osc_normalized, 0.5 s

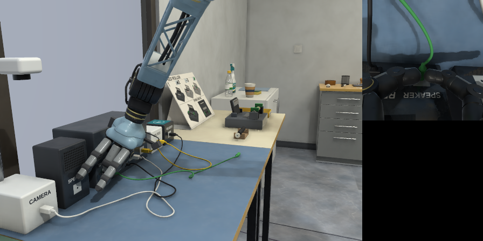R 901 -169 42, 41 -1 -91, 19 98 7, 4, tips 0 -15 158, 30 126 156, 0 12 161, -30 127 155. Camera 603 678 382, 11 -97 -21, -99 -11 -1

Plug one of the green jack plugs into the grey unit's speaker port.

[0.024, -0.014, 0.003, -0.001, 0.004, 0.055, 1.00, 0.000, 0.000, 0.000, 0.000, 0.000, 0.000, 0.000, 0.000, 0.000, 0.000, 0.000, 0.000]
